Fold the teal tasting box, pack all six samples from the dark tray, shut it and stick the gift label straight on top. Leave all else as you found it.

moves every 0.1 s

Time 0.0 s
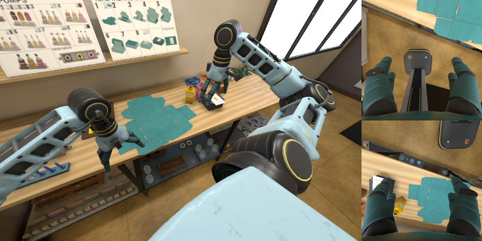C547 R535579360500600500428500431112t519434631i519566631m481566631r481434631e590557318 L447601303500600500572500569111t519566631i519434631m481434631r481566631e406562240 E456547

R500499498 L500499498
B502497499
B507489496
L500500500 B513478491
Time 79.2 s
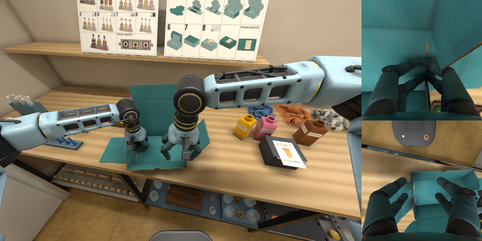C543 R497590303490600500401490497057t519463631i519537631m481537631r481462631e579524291 L451622333496600502400496495000t519501628i519492627m481502627r481514631e394554285 E500543

R450525463500500494500e438497511 Li500535472
R451532469500500495500r500501500e437504510
R455539475500500496500e440511508
R466541483e453515507 Lm500532469
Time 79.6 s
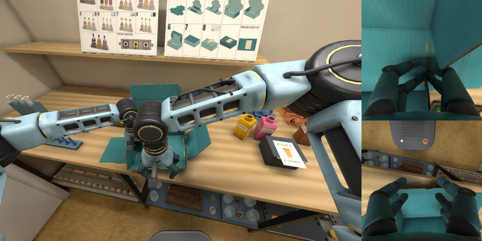C543 R483599294497600500400497497057t519463631i519537631m481537631r481462631e558523294 L451622333496600502400496495000t519501628i519492627m481502627r481514631e395554285 E500543

R478538491e469516506 Lt500477483i500533474m500531471r500455465
R490526496e484511504 Lt500483488i500527482m500525479r500461474
R496514499 Lt500488492i500519488m500519486r500468482
R499505500 Lt500494496i500510494m500511492r500476488
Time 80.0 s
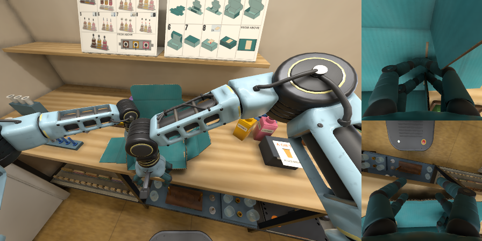C543 R477610292497600500400497497057t519463631i519537631m481537631r481463631e550528296 L451622333496600502400496495000t519502628i519492627m481501627r481514631e395554285 E500543

Lt500501500i500501499m500503498r500485495
Lt500505502i500493502m500496501r500493498
Lt500505502i500493502
Lt500495497i500508496m500511494r500480491
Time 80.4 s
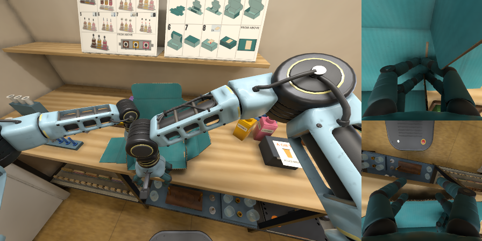C543 R477610292497600500400497497057t519463631i519537631m481537631r481463631e550528296 L451622333496600502400496495000t519504628i519489628m481497628r481514631e395554285 E500543

Lt500483489i500525484m500528480r500464477
R503499499 Lt500475481i500536471m500536467r500455463
Lt500477483i500534473m500534469r500458466
Lt500477484i500533474m500532470
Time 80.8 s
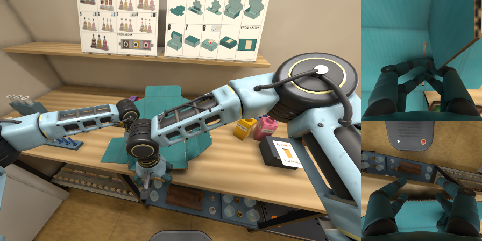C543 R477610292497600500400497497057t519463631i519537631m481537631r481463631e550528296 L451622333496600502400496495000t519501626i519492626m481502626r481510629e395554284 E500543

Lt500508505i500490505m500492505r500504502
Lt500505505i500494505m500494505
Lt500504504
Lt500501503i500498503
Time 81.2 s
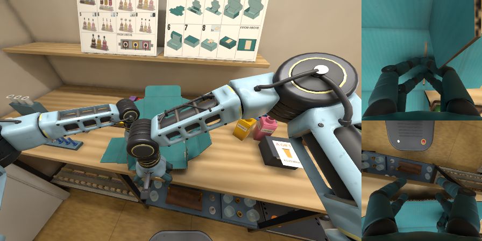C543 R477610292497600500400497497057t519463631i519537631m481537631r481463631e550528296 L451622333497600501400497495000t519504629i519490629m481498630r481512631e394554285 E500543

R502497502 L500503500499501499500t500516502i500491503m500482502r500506501
R509486509500500498500 L499498501499502497500t500522501i500486502m500476500r500510500
R515477519 L498492502499503495500t500525501i500484502m500473500r500511500
R517478531500500498500 L497487502499503495500t500518500i500485502m500477500r500511500
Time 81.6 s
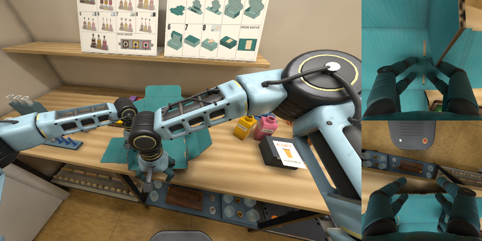C543 R480605295498600500400498497057t519463631i519537631m481537631r481463631e553527295 L451621333500600500400500497030t519525631i519479631m481477630r481521631e394554284 E500543

R517486539 L496482501t500502500i500494501m500493500r500504500
R515495544e511506503 L496481500t500495500i500501500m500504501r500499500
R513499547 L496481500t500492500i500504499m500508500
R512502549 L497482500m500507500
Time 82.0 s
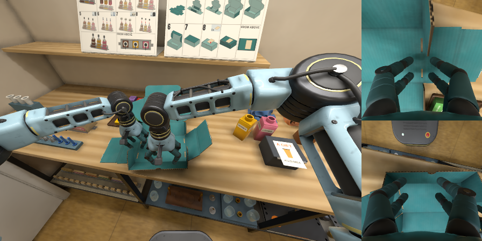C543 R484603310499600499400499497057t519463631i519537631m481537631r481463631e558528296 L449615333502600500400502499029t519522631i519477631m481476631r481522631e392552282 E500543

R510504548 L497482500i500503500m500504500
R508507548 L499482501
R506510546e491515505 L500482501
R504510539 L500484501
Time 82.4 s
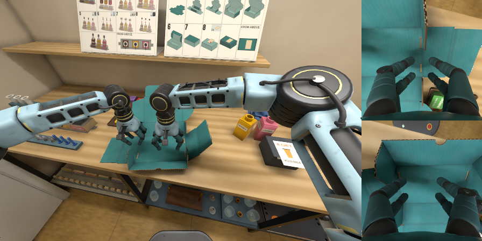C543 R487605326499600498400499497057t519463631i519537631m481537631r481463631e557533298 L449609334502600500400502499025t519521631i519479631m481479631r481521631e392550281 E500543

R503509529 L500488503
R502509517 L500493510
R501510508 L501497518
R501511504 L501499523
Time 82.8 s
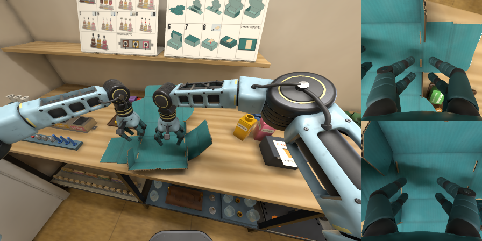C543 R487608332499600499400499497057t519463631i519537631m481537631r481463631e555536299 L448606338502600499400502499025t519521631i519479631m481479631r481521631e393549283 E500543

R501512502501500500500 L501499525
R501512501 L500499526
R500511501 L500499523
L500499515
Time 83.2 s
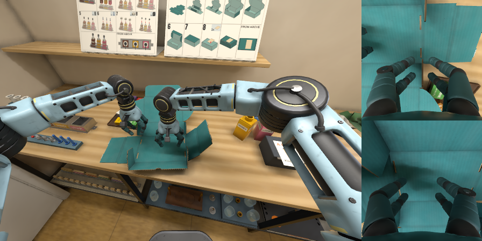C543 R487612333499600500400499497057t519463631i519537631m481537631r481463631e554538299 L448606346502600499400502499025t519521631i519479631m481479631r481521631e398550287 E500543

L501499507
R501501499
hold
hold
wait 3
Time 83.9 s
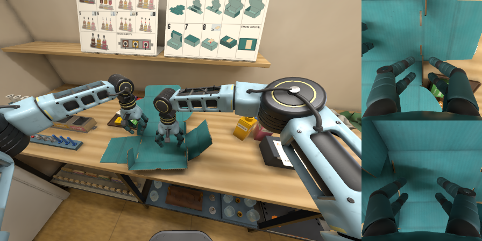C543 R487613333499600500400499497057t519463631i519537631m481537631r481463631e554539299 L448606347502600499400502499025t519521631i519479631m481479631r481521631e399550288 E500543

hold
L502499499
hold
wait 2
R501506499 L500499499t500499500i500503500m500502500r500498500
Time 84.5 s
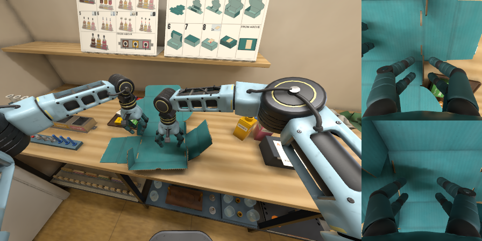C543 R487613333499600500400499497057t519463631i519537631m481537631r481463631e554539299 L449606347502600499400502499025t519521631i519479631m481479631r481521631e400550288 E500543

R501514499 L499499499500500501500t500496500i500505500m500504500r500495500
R502520499 Li500506500m500504500
R502520499 L499499500501499502500t500496500i500506500m500504500r500495500
R502514499 Lt500496500i500506500m500504500r500495500
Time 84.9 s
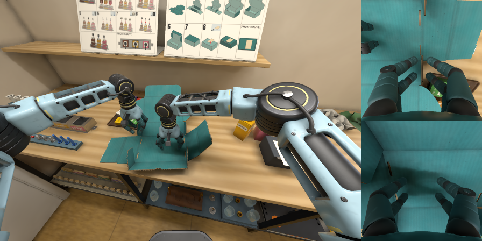C543 R488619333500600500400500497057t519463631i519537631m481537631r481463631e554542300 L448606347501600500400501498015t519517631i519485631m481483631r481516631e400549288 E500543

Lt500496500i500506500m500504500
L501499499500500500500t500496500i500506500m500504500r500496500
Lt500496500i500506500m500504500r500495500
R501500499 L501499499t500496500i500506500m500504500
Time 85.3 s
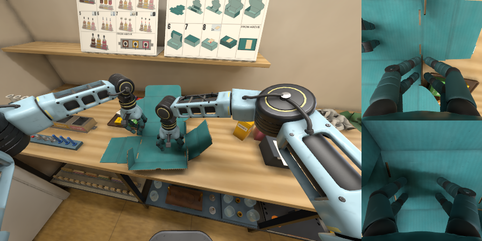C543 R488620333499600500400499497057t519463631i519537631m481537631r481463631e554543300 L448606348501600500400501498003t519512631i519492631m481488631r481511631e400549288 E500543

Lt500496500m500504500r500495500
R501501499 Lt500496500m500504500r500495500
R501504499 Lt500496500m500504500r500495500
R501506499 Lt500496500m500504500r500501500
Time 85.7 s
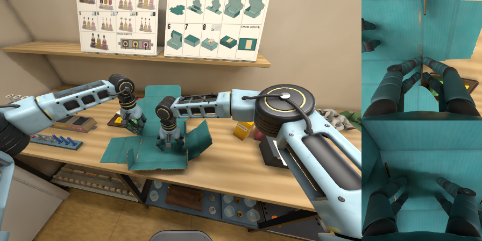C543 R488621333499600500400499497057t519463631i519537631m481537631r481463631e554543300 L448606348501600500400501498000t519508631i519494632m481491631r481508632e400549288 E500543

R501508499 Lt500498499i500506498m500504499r500495498
R501507499 Lt500489494i500521488m500518490r500480489
R501507499500500500500 Lt500487493i500523486m500521488r500476487
Lt500478485i500535471m500535473r500463472
Lt500473480i500541461m500540464r500458462
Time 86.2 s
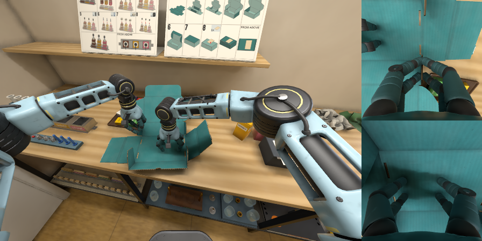C543 R488621334500600500400500497057t519463631i519537631m481537631r481462631e553544301 L448606348501600500400501498000t519505630i519497631m481494630r481507631e400550288 E500543

Rr500501500
hold
Lt500486493i500531475
R501509499 Lt500517502i500497498
R501510499 Lt500525503i500488502
R501511499 Lt500526503i500487503
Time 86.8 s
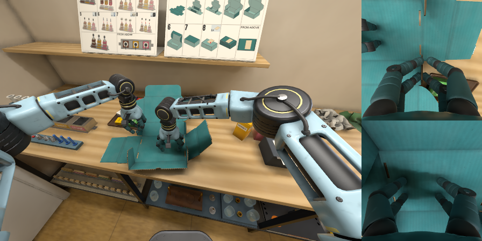C543 R487622334500600500400500497057t519463631i519537631m481537631r481462631e553544301 L448606348501600500400501498013t519522632i519493630m481494630r481506631e400550289 E500543

Rr500502500 Lt500527501i500484504
Lt500521499i500485502
Li500486501
R502512499i500501501 Li500486500
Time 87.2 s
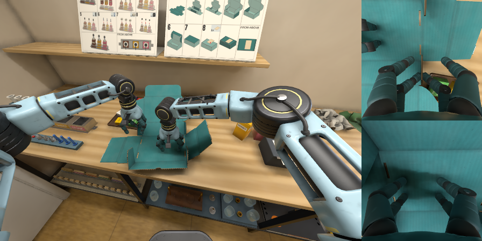C543 R487622334500600500400500497057t519463631i519537631m481537631r481462631e553544301 L448606348501600500400501498054t519546631i519476633m481494630r481506631e400550289 E500543

Li500486500
hold
Rt499500501i500501501m500501501r500503501
hold
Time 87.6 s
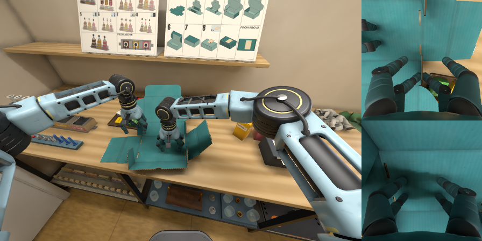C543 R488621334500600500400500497057t519463631i519537631m481537631r481463631e553544301 L448606348501600500400501498066t519547631i519465633m481494630r481506631e400550289 E500543

hold
R501512499
hold
L501499501
hold
Rt500499500
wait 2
L501499495
L502499488
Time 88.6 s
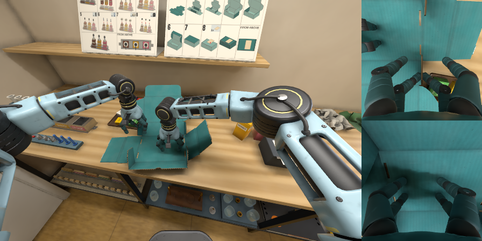C543 R487621334500600500400500497057t519463631i519537631m481537631r481463631e553544301 L448606348501600500400501498066t519547631i519464633m481494630r481506631e400550289 E500543

L502501479
L502505473
Ri500502501 L502509471
L502512472e487502489
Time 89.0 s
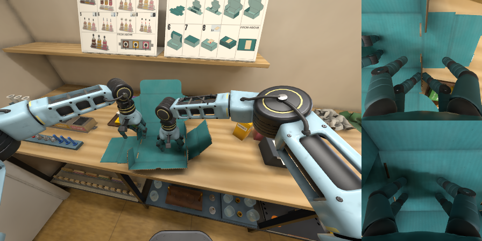C543 R487621334500600500400500497057t519463631i519537631m481537631r481463631e553544301 L448607340500600501400500498066t519547631i519464633m481494630r481506631e395550285 E500543

Rt499499501r500504501 L501514477499500500500e491502492
L501513482e494500494
Rm500501500 L501510488e497501497
Le499501499
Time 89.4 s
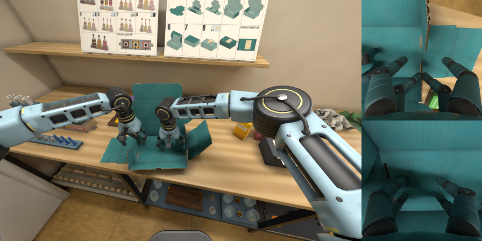C543 R488621334500600500400500497057t518463631i519537631m481537631r481463631e553544301 L449611334500600501400500498066t519547631i519464633m481494630r481506631e392550283 E500543

Ri500502500
Rr500504500
hold
hold
Li500493499m500528481r500470479
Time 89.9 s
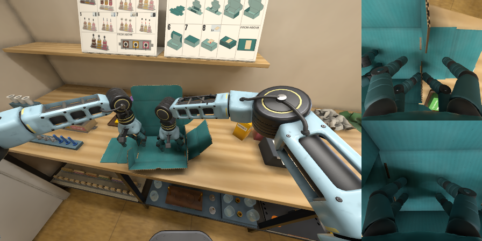C543 R488621334500600500400500497057t518463631i519537631m481537631r481463631e553544301 L449612334500600501400500498067t519547631i519464633m481494630r481506631e392550282 E500543

Rt500498500 L500504499m500527482r500471481
L500519498500504500500i500493499
L499533496501508500500i500493499
Rm500500501 L498535498501511500500i500494499
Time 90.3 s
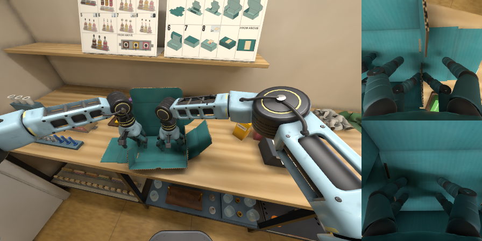C543 R487622335500600500400500497058t518463631i519537631m481538631r481463631e552545302 L448616334501600503400500503075t519547631i519456632m481494629r481507631e391552283 E500543

L498530498500511500500m500517491r500481490
Ri500501501r500503500 L498519499504508500500
R501513499 L498511499508505500500
L499506499508502499500
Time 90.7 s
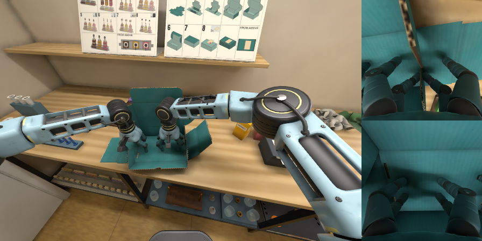C543 R487622335500600500400500497058t518463631i519537631m481537631r481463631e552545302 L448620333501599510401500511078t519547631i519453632m481494629r481507631e390554281 E500543

hold
Lm500511495r500488495
hold
Rt500497501
Rm500499500r500503501
L500507500
L500509500m500508497r500491497
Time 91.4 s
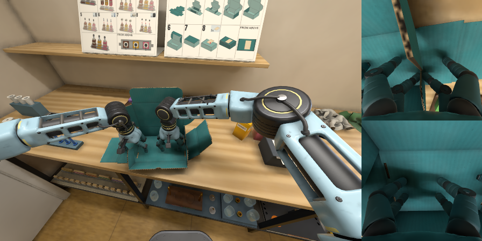C543 R487622335500600500400500497058t518463631i519537631m481537631r481463631e553545302 L448620333502599513401500511078t519547631i519453631m481494630r481507631e388554279 E500543

L500511500
L500511500
hold
Lt500499500
Li500499499
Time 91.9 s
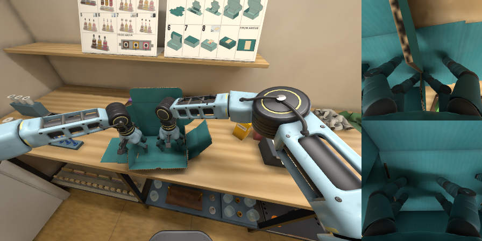C543 R487622335500600500400500497057t518463631i519537631m481537631r481463631e552545302 L448621333502599513401500511078t519548631i519453631m481493630r481508631e388554279 E500543

Lt500498500
Lt500498501
Li500499500
R500498501t500504501i500495501m500494500r500508500 L499510501
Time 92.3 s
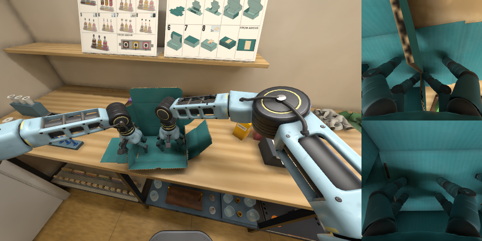C543 R487622335500600500400500497057t518463631i519537631m481537631r481463631e552545302 L448621333501599513401500511078t518547631i519453630m481493630r481508631e389554280 E500543

R501484500t500512500i500488500m500488500r500512500 L499511501
R503467498r500512500 L499512500
R505449495t500506500i500494500m500495500r500505500e512472495 L500513500t500499500i500501502
R509441492500499500500t500504500i500495500m500495500r500504500e516469493 Li500503502
